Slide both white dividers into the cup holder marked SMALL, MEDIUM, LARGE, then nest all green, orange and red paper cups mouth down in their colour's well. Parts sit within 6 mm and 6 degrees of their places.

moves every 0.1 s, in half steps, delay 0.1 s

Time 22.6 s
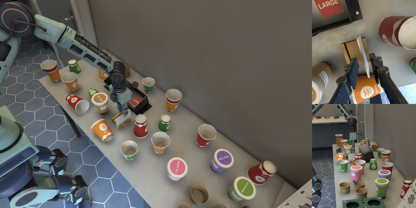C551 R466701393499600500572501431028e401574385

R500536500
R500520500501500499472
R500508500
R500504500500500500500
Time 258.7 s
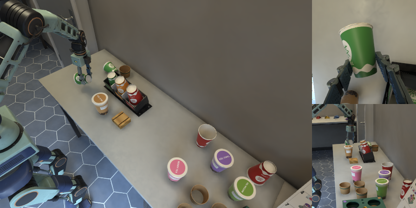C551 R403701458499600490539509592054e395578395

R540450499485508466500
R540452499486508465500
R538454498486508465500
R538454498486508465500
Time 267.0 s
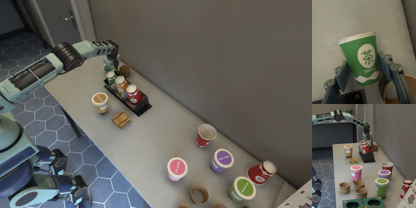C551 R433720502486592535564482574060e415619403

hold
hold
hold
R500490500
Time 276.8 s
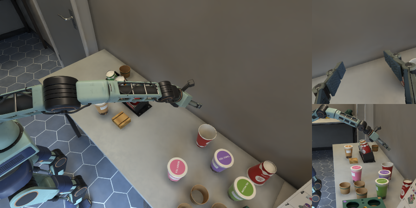C551 R557678398559566547565497424089e440603333

R501522501
R499508501501500501500
hold
hold
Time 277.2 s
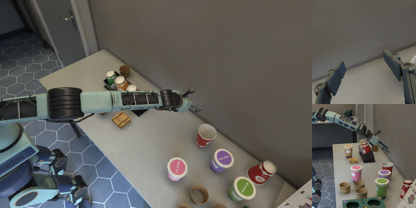C551 R557681398558565549564500424089e441606331

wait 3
B500497500
B500494500
B500491500
B500488500
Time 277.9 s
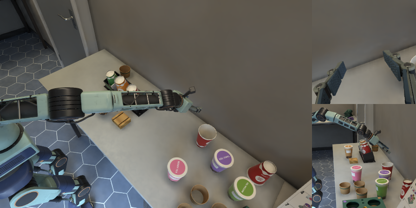C551 R559681397558565549565500424089e442606330

B500485500
B500482500
B500480500
B500477500
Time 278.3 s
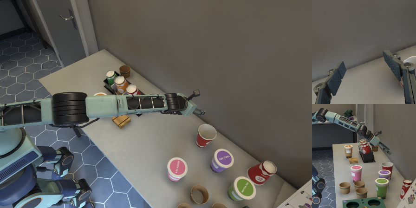C551 R564681392558565549565500424089e448606325

B499474500
B499472500
B500471500
B500469500
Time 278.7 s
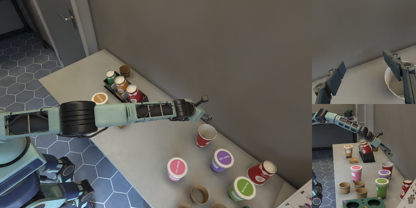C551 R571681385558565549565500424089e454606318

B500466501
B500465501
B500464500
B500464500
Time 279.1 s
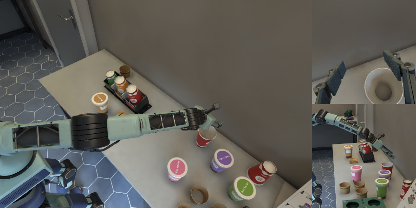C551 R583681374558565549565500424089e468606306

B499462500
B499461500
B500461500
B500461500
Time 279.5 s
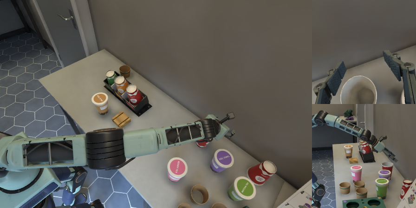C551 R593681364558565549565500424089e476606297

B500461500
B500461500
B500462500
B499464500
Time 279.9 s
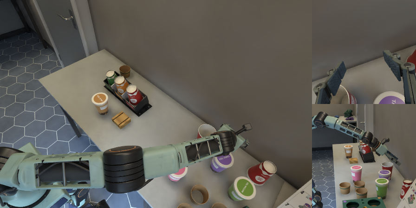C551 R607681351558565549565500424089e492606282

B499465500
B500465500
B500467500
B500469500
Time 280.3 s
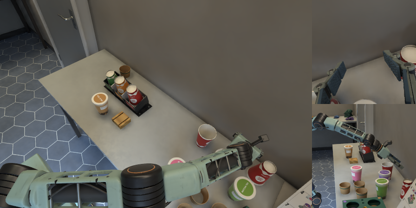C551 R617681341558565549565500424089e500606274

B500470501
B500472501
B500475500
B499477500
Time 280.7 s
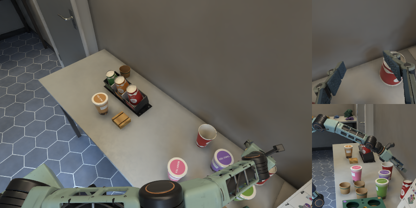C551 R627681331558565549565500424089e512606263

B499480500
B500483500
B500485500
B500488500
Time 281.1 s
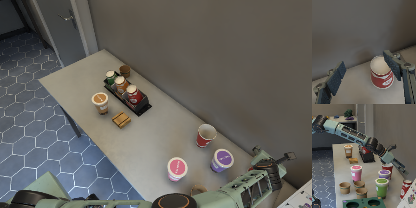C551 R633681325558565549565500424089e518606257

B500491500
B500494500
hold
hold
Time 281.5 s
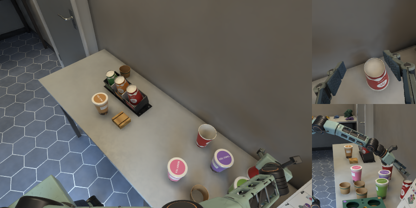C551 R636681323558565549565500424089e520606255

hold
R498494496
R500494489
R502520477500502500500
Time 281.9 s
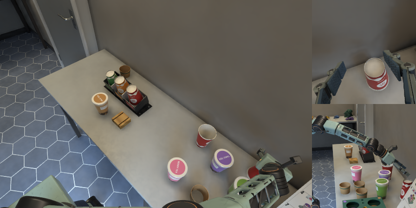C551 R636680322558565549565500424089e519605255

R504550473
R507552484501502499500
R508534497
R504516504
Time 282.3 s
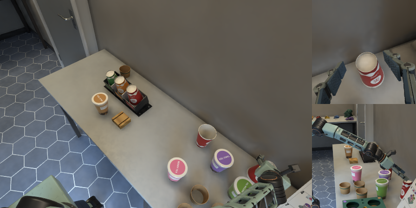C551 R637689318559564549564500423089e521611252

hold
hold
hold
hold
R500502500
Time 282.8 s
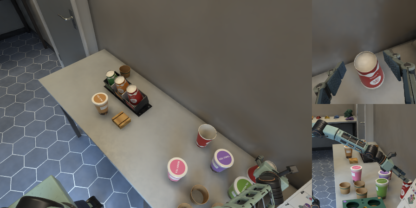C551 R637690319559564549564500423089e521611253

hold
R501502499
hold
hold
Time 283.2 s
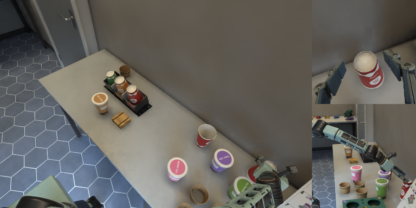C551 R637690318559564549564500423089e521612253

hold
R506516506
R512534511
R514548514
R514546514
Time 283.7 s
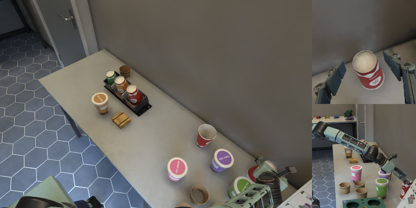C551 R639695320559564549564500423089e523618256

R513534510
R509520505500500500468
R504508504
R501504501
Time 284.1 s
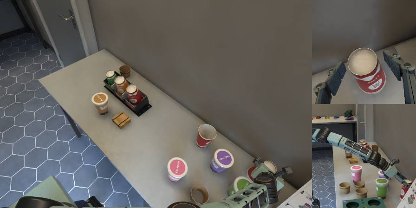C551 R642701322559565549564500423082e524625259

hold
R500502500
hold
hold
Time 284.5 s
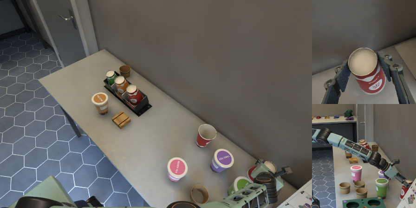C551 R642702322559564549564500423060e524625259

R500490500
R499474501
R493446504501504499500
R483422509503506497500
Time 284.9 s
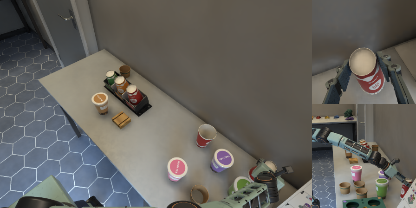C551 R641698322559564549563500423058e523620258

R468410516503508497500
R451412525504508498500
R439422535504508498500
R430430538503508497500
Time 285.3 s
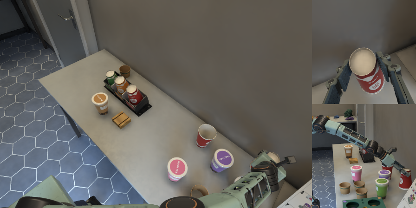C551 R635681326563562547559501419057e518602258

R423438543503506497500
R419442544506506497500
R416450544504508498500
R415454546504508498500
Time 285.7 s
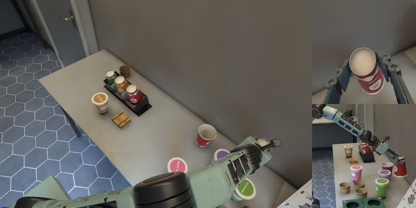C551 R616666335568558545554502416057e503576267

R415458549504506498500
R413462550504506498500
R412464552503506497500
R408466553503506497500
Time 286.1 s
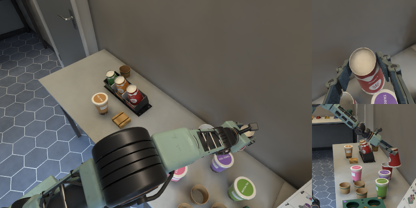C551 R597657346571555543549504413057e487563279

R408468550503506497500
R408472550504504498500
R409474552504504498500
R408476553503506497500
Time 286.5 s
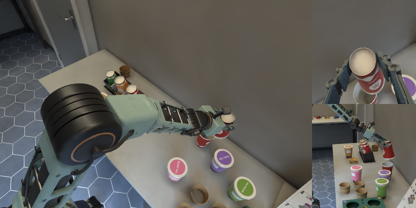C551 R580651355574552542546506412057e474557286

R406478555503506497500
R405480553503504497500e440486517
R408482550501504499500e451488508
R406484552503504500500
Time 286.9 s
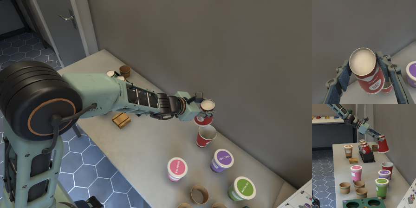C551 R557645368577549540543507410057e456552292

R405486553504504498500
R406488552503504497500
R405488553503504497500
R405488553504504498500
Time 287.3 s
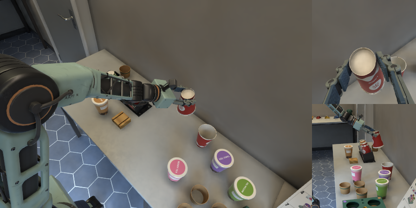C551 R536642380579547539540508409057e448551294

R408492550504504498500
R408494550503504497500
R408496553
R404498555
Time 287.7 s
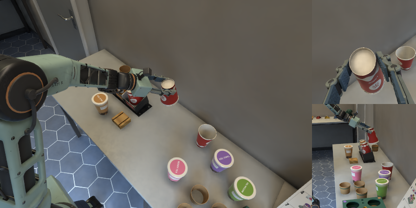C551 R516640391581544538537510408057e443553299

R408500550
R405504553
R405508553
R409512552
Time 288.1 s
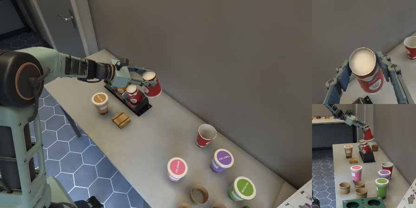C551 R495640403581544538537510408057e438557307

R409518552
R412526552
R425540544
R440550537
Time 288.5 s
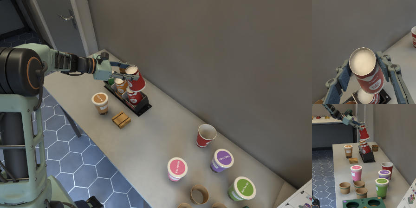C551 R476645414581544537537510408057e432564318

R467546523
R492534509
R501518501
hold
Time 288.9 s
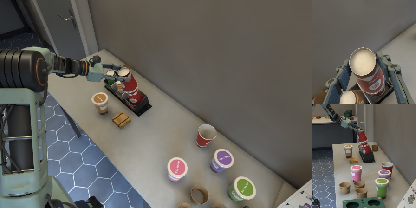C551 R470654418582544538537510408057e430570324

hold
hold
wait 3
R500498500
hold
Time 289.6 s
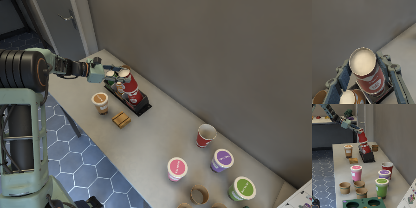C551 R470654418581544538537510408057e430569324

hold
hold
R506520506501502501500
R509542511501504501500
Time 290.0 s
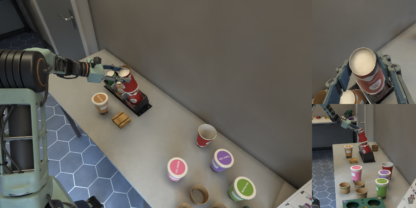C551 R470654418581544538537510408057e430569324

R515570517500506500500
R515584519501504501500
R517592519501502501500
R517588517500500500506
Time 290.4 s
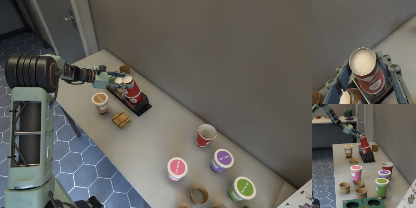C551 R474673422582545535533512406057e430582335

R512572514
R507552510
R504530504
R503514503
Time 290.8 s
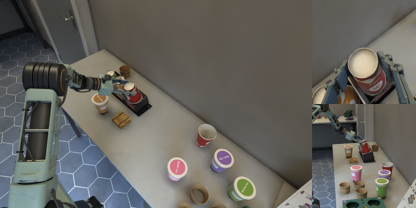C551 R476685424582545535533511406063e430591340

R500506503
R501504501500500500513
R501504501
hold
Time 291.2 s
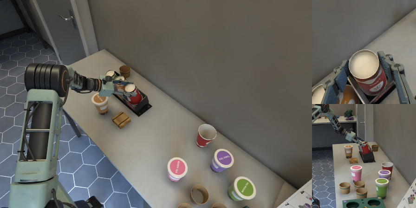C551 R476686425582545535533511406070e430591340

R500502500
hold
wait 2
R493484496
R484466490
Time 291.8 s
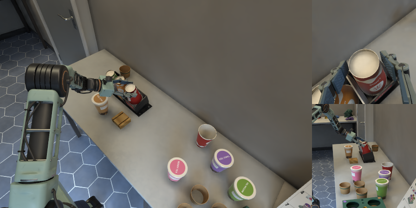C551 R476685425582545535534511406076e430591340

R480448481
R487442471e491448466
R524460454
R565484440499500501503
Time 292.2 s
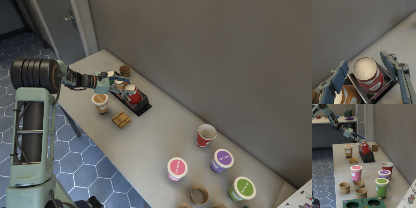C551 R475675418582545536534512407076e430580333

R589498436489490506500
R590504434479480510504
R588506434473476513500
R588508437475474515504
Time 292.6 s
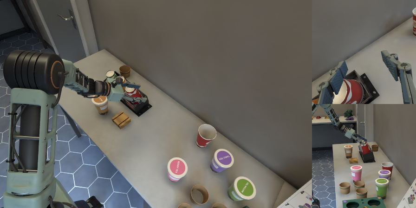C551 R494675404574555539545502411081e441568322

R585508440478472515500
R586508439479470513500
R586508439480468512503
R586510439482468510506
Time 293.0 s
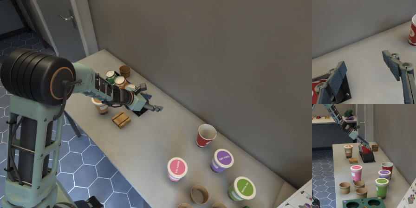C551 R512677390558568545565494424089e452560309

R586512439485468510500
R585512440486466512500
R581512444488468510503
R574510449490470507505
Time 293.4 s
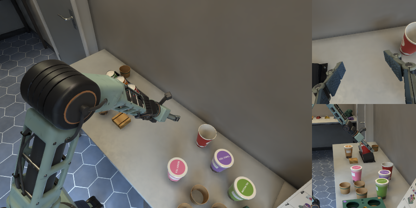C551 R528679378543576549580493440093e464558299

R571510452492470506500
R571508452494470506500
R574510452496470507500
R581512447497466509500
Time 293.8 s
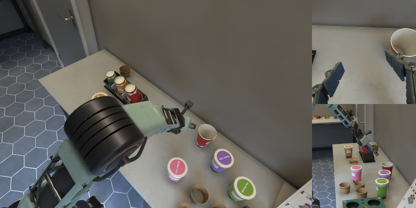C551 R546682366525582552593495464096e489564279

R586514444500464508503
R592516441502464507500
R591518443502472504500
R592522444501486501500
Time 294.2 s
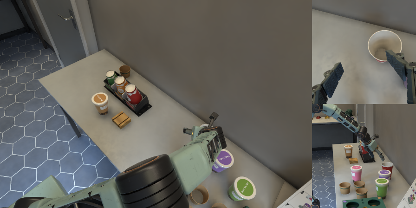C551 R563684355508583556599500487099e502575267

R577526457501496501500
R545526482
R516520504
hold
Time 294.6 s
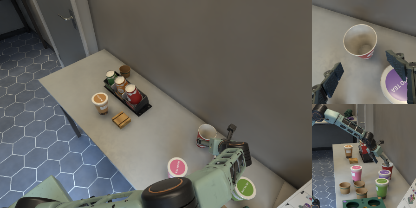C551 R576690348504582557600501491099e512589263

hold
hold
hold
R500520514
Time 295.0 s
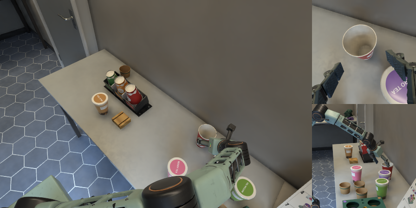C551 R576690348505582557600501491099e512588263

R501542531
R503564549
R504578559
R504578556
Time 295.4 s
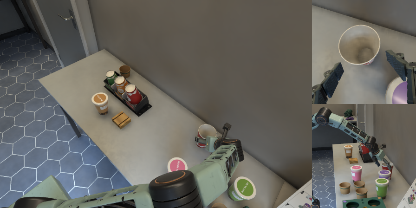C551 R577703358504582557600501491099e516599270

R503566547
R502544530
R500526517501500499468
R502510507
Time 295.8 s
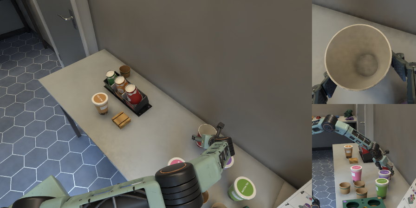C551 R577714365504582557600501491099e519608277

R502504504
hold
hold
hold
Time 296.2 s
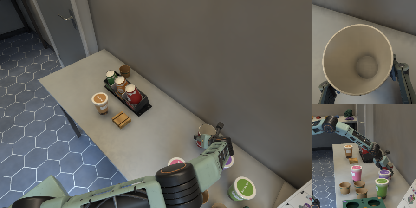C551 R577714366505582557600501491073e519609277

hold
hold
R500502500499500499497
hold
